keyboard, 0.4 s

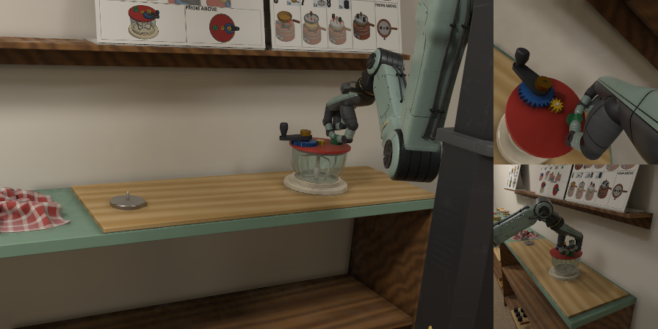R 266 351 1635, -2 100 8, -43 -8 90, 4, tips 22 40 128, 24 70 130, 8 55 76, -13 52 68. Camera 1303, 2 25 97, 100 -7 0

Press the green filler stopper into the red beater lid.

> f6 x4
